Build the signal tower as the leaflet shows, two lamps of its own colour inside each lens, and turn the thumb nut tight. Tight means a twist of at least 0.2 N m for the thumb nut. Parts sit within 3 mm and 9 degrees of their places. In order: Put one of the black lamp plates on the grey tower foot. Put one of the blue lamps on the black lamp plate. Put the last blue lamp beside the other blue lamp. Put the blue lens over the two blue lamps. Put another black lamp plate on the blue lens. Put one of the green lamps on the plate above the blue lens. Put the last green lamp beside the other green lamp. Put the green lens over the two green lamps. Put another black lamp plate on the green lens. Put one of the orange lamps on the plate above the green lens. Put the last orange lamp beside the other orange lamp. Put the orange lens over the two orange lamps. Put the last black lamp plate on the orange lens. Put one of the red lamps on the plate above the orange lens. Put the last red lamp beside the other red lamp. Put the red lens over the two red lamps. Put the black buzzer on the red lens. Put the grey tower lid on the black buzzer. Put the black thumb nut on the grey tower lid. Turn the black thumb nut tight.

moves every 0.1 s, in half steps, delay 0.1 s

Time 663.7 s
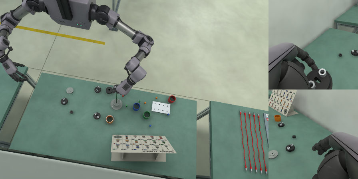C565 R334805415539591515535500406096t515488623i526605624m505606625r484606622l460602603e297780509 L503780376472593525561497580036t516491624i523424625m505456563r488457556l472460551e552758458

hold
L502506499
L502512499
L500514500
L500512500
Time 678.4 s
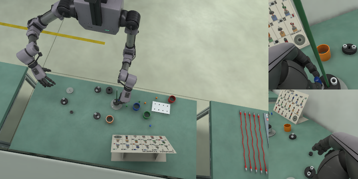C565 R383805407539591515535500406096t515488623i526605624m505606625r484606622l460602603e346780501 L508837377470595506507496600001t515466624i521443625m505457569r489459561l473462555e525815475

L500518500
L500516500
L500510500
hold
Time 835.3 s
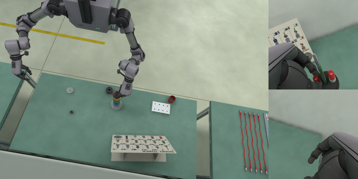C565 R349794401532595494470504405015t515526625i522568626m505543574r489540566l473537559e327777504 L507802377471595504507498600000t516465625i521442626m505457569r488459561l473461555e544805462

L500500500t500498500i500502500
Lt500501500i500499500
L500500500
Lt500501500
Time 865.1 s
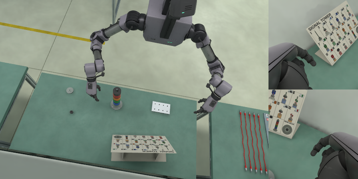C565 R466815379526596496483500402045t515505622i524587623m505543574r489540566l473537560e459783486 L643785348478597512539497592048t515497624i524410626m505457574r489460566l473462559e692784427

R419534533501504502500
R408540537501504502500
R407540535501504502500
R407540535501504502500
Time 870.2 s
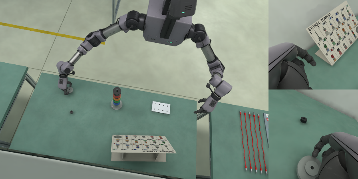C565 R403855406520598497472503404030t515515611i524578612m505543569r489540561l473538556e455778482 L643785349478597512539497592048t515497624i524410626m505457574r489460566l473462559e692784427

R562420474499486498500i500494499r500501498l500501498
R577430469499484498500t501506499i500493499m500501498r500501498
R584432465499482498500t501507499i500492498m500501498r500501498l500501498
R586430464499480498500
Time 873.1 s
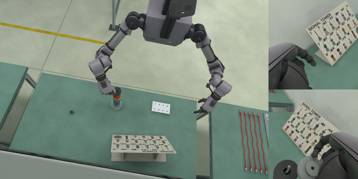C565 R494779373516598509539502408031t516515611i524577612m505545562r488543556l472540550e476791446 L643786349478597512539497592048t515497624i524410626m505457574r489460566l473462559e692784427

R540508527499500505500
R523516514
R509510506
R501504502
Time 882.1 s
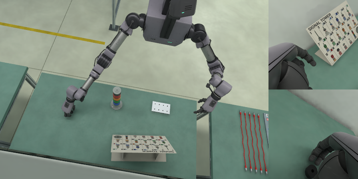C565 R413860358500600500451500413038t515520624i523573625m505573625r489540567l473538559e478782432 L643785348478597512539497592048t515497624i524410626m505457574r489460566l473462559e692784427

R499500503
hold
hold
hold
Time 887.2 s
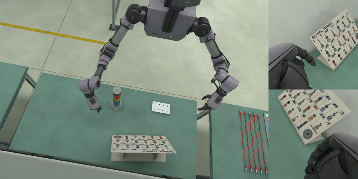C565 R468818357500600500551500414018t515530624i522563625m505563625r488542556l472540552e484780450 L643767349478597512539497592048t515497624i524410626m505457574r489460566l473462559e692766426

R500460500e499460503 L500460500e500460500
R500460500e501460502 L500462500e498460501
R500460500e500460500 L500460500e500460500
R500460500e500460500 L500460500e500460500
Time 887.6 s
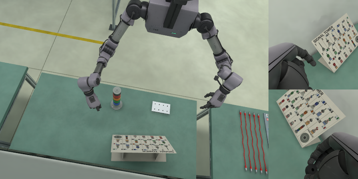C565 R468809357500600500551500414018t515530624i522563625m505563625r488542556l472540552e484771450 L643758349478597512539497592048t515497624i524410626m505457574r489460566l473462559e692757426

R500460500e501460502 L500460500e500460500
R500464500e501460502 L500464500e498462501
R500460500e501460502 L500460500e500460500
R500462500e501460502 L500460500e500460500
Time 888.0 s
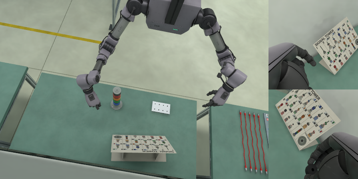C565 R468801357500600500551500414018t515530624i522563625m505563625r488542556l472540552e484763450 L643750349478597512539497592048t515497624i524410626m505457574r489460566l473462559e692748426

R500456500e498458501 L500456500e499458498
R500460500e501460502 L500460500e500460500
R500458500e498460501 L500458500e500458500
R500462500e500460500 L500462500e500460500
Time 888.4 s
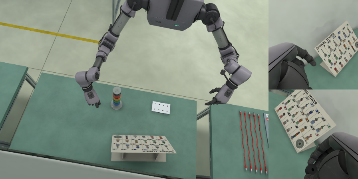C565 R468793357500600500551500414018t515530624i522563625m505563625r488542556l472540552e484756450 L643742349478597512539497592048t515497624i524410626m505457574r489460566l473462559e692742426

R500460500e500460500 L500462500e498460501
R500460500e500460500 L500462500e498460501
R500460500e500460500 L500458500e500458500
R500462500e501460502 L500460500e500460500
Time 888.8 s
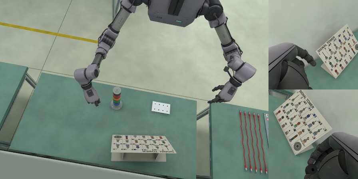C565 R468784357500600500551500414018t515530624i522563625m505563625r488542556l472540552e484747450 L643733349478597512539497592048t515497624i524410626m505457574r489460566l473462559e692733426

R500468500e503460501 L500468500e498462504
R500478500e503468501 L500480500e497472507
R500488500e501482502 L500488500
hold
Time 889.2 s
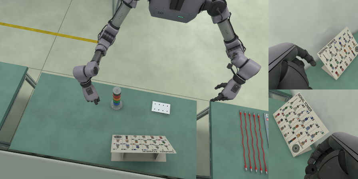C565 R468777357500600500551500414018t515530624i522563625m505563625r488542556l472540552e484738450 L643726349478597512539497592048t515497624i524410626m505457574r489460566l473462559e692725427

hold
hold
hold
hold
B497503500
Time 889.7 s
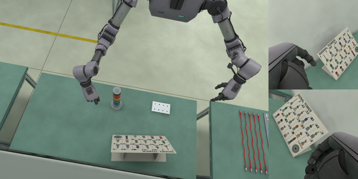C565 R468777357500600500551500414018t515530624i522563625m505563625r488542556l472540552e484738450 L643726349478597512539497592048t515497624i524410626m505457574r489460566l473462559e692725427

B490512500
B480524500
B471535500
B466540500
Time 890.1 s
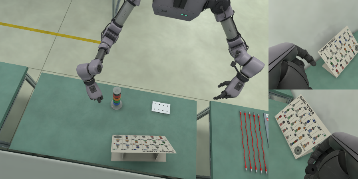C565 R475777361500600500551500414018t515530624i522563625m505563625r488542556l472540552e490738453 L650726353478597512539497592048t515497624i524410626m505457574r489460566l473462559e697725430

B465541500
Rm500493497r500501500l500501499 B469536500
B477527500
B488515500
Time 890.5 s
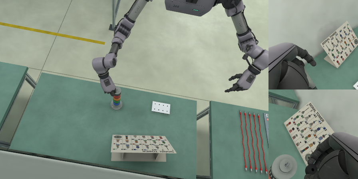C565 R496777374500600500551500414018t515530624i522563625m505563625r488543556l472540551e512738466 L671726365478597512539497592048t515497624i524410626m505457574r489460566l473462559e720725443

hold
hold
hold
hold
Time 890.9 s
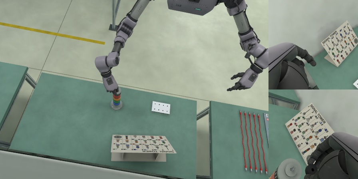C565 R496777374500600500551500414018t515530624i522563625m505563625r488543556l472541551e513738467 L671726365478597512539497592048t515497624i524410626m505457574r489460566l473462559e721725443

hold
hold
R516500511
R532500522
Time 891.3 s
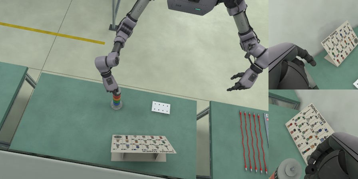C565 R496777374500600500551500414018t515530624i522563625m505563625r488543556l472541551e513738467 L671726365478597512539497592048t515497624i524410626m505457574r489460566l473462559e721725443

R533510524
R525516518
R512512509
R504506502499500498500
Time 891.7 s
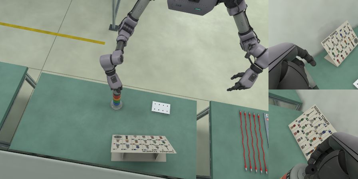C565 R503779379500600500551500414018t515530624i522563625m505563625r488543556l472541551e516742473 L671726366478597512539497592048t515497624i524410626m505457574r489460566l473462559e721725443

hold
R500500500
hold
R500504500
R500510500
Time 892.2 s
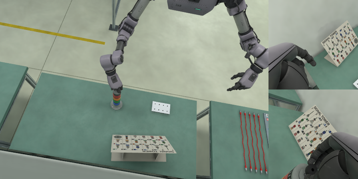C565 R503780378500600500551500414018t515530624i522563625m505563625r488543556l472541551e516742473 L671726365478597512539497592048t515497624i524410626m505457574r489460566l473462559e721725443

R500512500
R500510500
R500506500
hold
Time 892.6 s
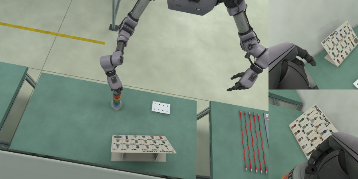C565 R503782378500600500551500414018t515530624i522563625m505563625r488543556l472541551e516743473 L671726365478597512539497592048t515497624i524410626m505457574r489460566l473462559e721725443

hold
hold
R500504500
R500508500
R500508500
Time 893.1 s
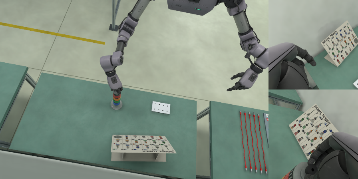C565 R503782378500600500551500414018t515530624i522563625m505563625r488543556l472541551e516743473 L671726365478597512539497592048t515497624i524410626m505457574r489460566l473462559e721725443

R500506500
R501504502
R501502502
hold
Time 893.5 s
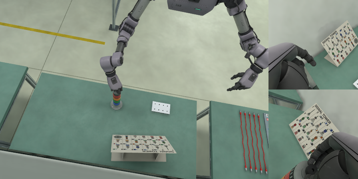C565 R503783378500600500551500414018t515529624i522563625m505563625r488543556l472541551e517743473 L671726365478597512539497592048t515497624i524410626m505457574r489460566l473462559e721725443

hold
R501502502500520500500
R501502502500542500500
R503502501501570502500
R502502499501592502500
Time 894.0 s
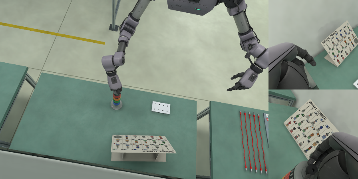C565 R503783378500600500531500405018t514530624i522562625m505563625r488543556l472541551e522746476 L671726365478597512539497592048t515497624i524410626m505457574r489460566l473462559e721725443

R502502499500604500500t503511498
R500502500500606500500
R500502500501608502500
R502502499501604502500
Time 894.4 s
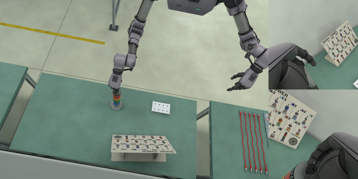C565 R503783378501600500466500406018t515530624i522562625m505563625r488543556l472541551e536751476 L671726365478597512539497592048t515497624i524410626m505457574r489460566l473462559e721725443

R502502499501606502500
R502502499503606501500
R503502501503608501500
R501502502504606502500
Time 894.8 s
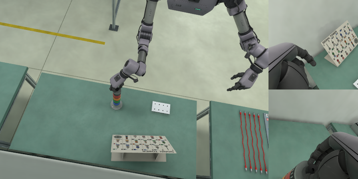C565 R503783377501600499406501466018t516531625i522563625m505564625r488543556l472541551e552748461 L671726365478597512539497592048t515497624i524410626m505457574r489460566l473462559e721725443

R502502499503608501500
R502502499503608501500
R501500502503608501500
R501500502502604499500
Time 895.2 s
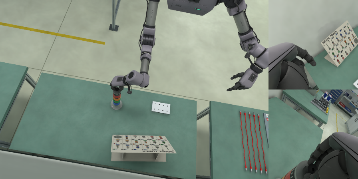C565 R502783377500600499410500543017t516531625i522563625m505564625r488543556l472541551e550736442 L671726365478597512539497592048t515497624i524410626m505457574r489460566l473462559e721725443

R501500502502606499500
R503500501502600499500
R503500501502564499500t500510497
hold
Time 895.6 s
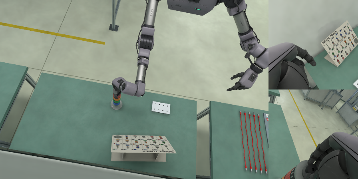C565 R502783377499600500461500592018t516531625i522563625m505564625r488543556l472541551e543718427 L671726365478597512539497592048t515497624i524410626m505457574r489460566l473462559e721725443

R503500501501504497500
hold
R504500500
Rt500508498i500496499m500495499
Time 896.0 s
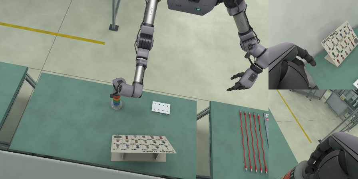C565 R502783378500600500465500594018t516530625i522563625m505563625r488543556l472541551e542717426 L671726365478597512539497592048t515497624i524410626m505457574r489460566l473462559e721725443

R504500500500496500500t500503500i500499500m500498500
R504500500500490500500t500499500i500501500m500501500
R504502500500486500500
R504502500500476500500m500501499
R502500499500446500500t500499500i500501500
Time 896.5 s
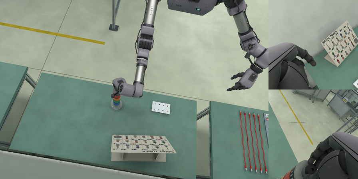C565 R502783377499600500458500591021t516529625i522565625m505565625r488543556l472541551e544721429 L671726365478597512539497592048t515497624i524410626m505457574r489460566l473462559e721725443

R502500499499414498500t500497500i500502500m500503500
R503500501500398500500t500496500i500502499m500504500
R501500502498394501500
R500500500498396501500t500499500m500501500
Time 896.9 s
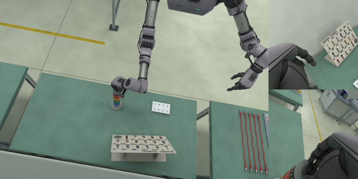C565 R503783377501600500418501557026t516526625i522567625m505568625r488543556l472541551e549734440 L671726366478597512539497592048t515497624i524410626m505457574r489460566l473462559e721725443

R498500501499396503500m500499500r500500501l500500501
R498498501499396503500t499500500i500500501r500498505l500499504
R498498501498394501500r500499505l501497505
R498498501498394501500r500499505l501498506
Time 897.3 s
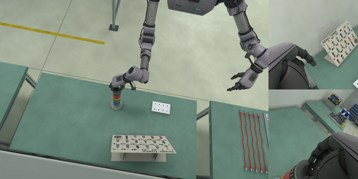C565 R503783378501600501403501474028t516525625i522568625m505568625r488542559l472540553e551748463 L671726365478597512539497592048t515497624i524410626m505457574r489460566l473462559e721725443

R500498500498396501500r500499505
R500498500497396499500l500500503
R498498501497396499500r500499503
R498498501497396499500i500501500
